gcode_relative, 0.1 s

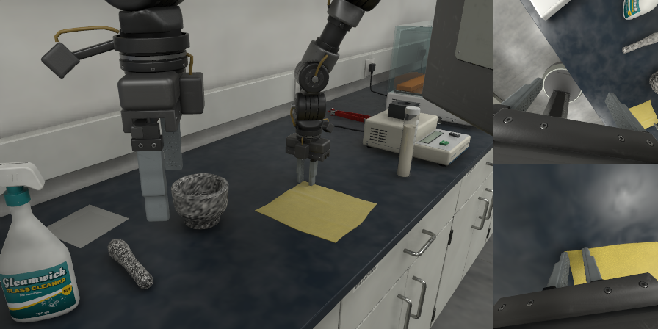R 180 -668 814, 0 0 -100, -80 60 0, 24. L 453 -59 1107, 0 0 -100, 0 -100 0, 110. Camera 381 339 1293, -3 -92 -39, -100 4 -1

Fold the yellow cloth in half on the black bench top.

T1 G91 G1 X0.9 Y0.5 Z0.0 A0.0 B0.0 C0.0 S13.7
